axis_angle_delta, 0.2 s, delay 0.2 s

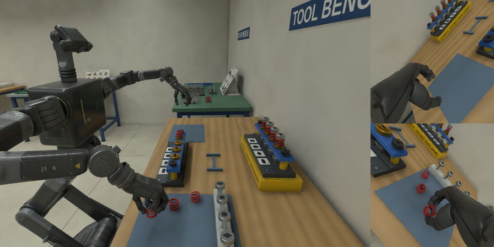R 430 -374 905, 0 0 -100, 95 30 0, 27, tips 15 26 124, 23 68 125, 6 68 125, -10 42 56, -22 42 51. L 455 417 1022, 1 0 -100, -96 29 -1, 50, tips 15 -14 124, 24 -80 125, 6 -80 125, -10 -40 66, -21 -39 60. Base. Camera 591 -853 1359, -9 93 -35, 100 8 -4

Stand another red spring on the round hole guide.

right position: 0.1 1.1 4.6; gripper: 1.2; thumb: 0.1 1.2 -0.3; index: -0.1 -0.5 -0.2; middle: 0.0 -0.6 -0.2; ring: 0.0 0.0 0.1; little: 0.0 0.0 0.0
left position: 0.0 0.0 0.0; gripper: 5.0; thumb: 0.0 0.0 0.0; middle: 0.0 0.0 0.0; little: 0.0 0.0 0.0
base: 0.0 0.0 0.0
